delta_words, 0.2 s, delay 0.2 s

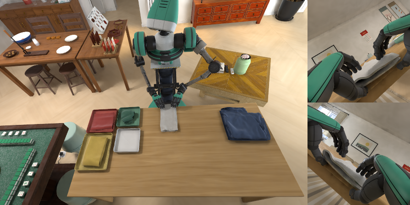R -24 1105 804, 34 61 -71, 26 -79 -56, 45, tips 15 17 124, 21 77 125, 4 76 125, -12 77 121, -28 79 109. L 73 1094 801, -35 62 -70, 28 79 55, 44, tips 15 -17 125, 21 -76 125, 4 -77 125, -13 -77 122, -28 -79 109. Base. Camera 1108, -7 79 61, 100 9 0

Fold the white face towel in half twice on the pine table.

R right 1 up 12 near 3t500499500i500500500r500500500l500500500 L left 1 up 6 near 2 tipaway 0 open 1t500500500i500500500r500500500l500500500 B500500500
